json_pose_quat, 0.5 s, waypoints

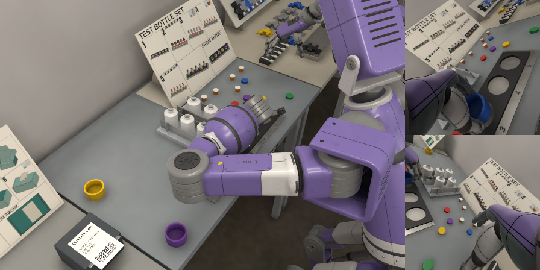R 449 -344 162, 0 -1 -100, 87 50 0, 96, tips 15 -12 123, 24 105 124, 6 106 125, -10 40 66. L 415 6 53, 0 0 -100, -87 49 0, 51, tips 15 -13 124, 23 -79 125, 6 -79 125, -10 -43 56. Base. Camera -16 792 922, 42 -58 -70, -81 -58 -1
{"right": {"position": [0.449, -0.344, 0.162], "rotation": [0.002, 0.501, 0.866, -0.002], "gripper": 0.096, "thumb": [0.015, -0.012, 0.123], "index": [0.024, 0.105, 0.124], "middle": [0.006, 0.106, 0.125], "ring": [-0.010, 0.040, 0.066]}, "left": {"position": [0.415, 0.006, 0.053], "rotation": [0.000, -0.503, 0.864, 0.002], "gripper": 0.051, "thumb": [0.015, -0.013, 0.124], "index": [0.023, -0.079, 0.125], "middle": [0.006, -0.079, 0.125], "ring": [-0.010, -0.043, 0.056]}, "base": [0.000, 0.000, 0.000]}

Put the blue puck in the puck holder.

{"right": {"rotation": [0.004, 0.499, 0.867, -0.008], "middle": [0.005, 0.106, 0.125]}, "left": {"position": [0.415, 0.007, 0.041], "rotation": [0.000, -0.502, 0.865, 0.000], "gripper": 0.036, "thumb": [0.016, -0.034, 0.121], "index": [0.023, -0.070, 0.124], "middle": [0.006, -0.066, 0.122]}}
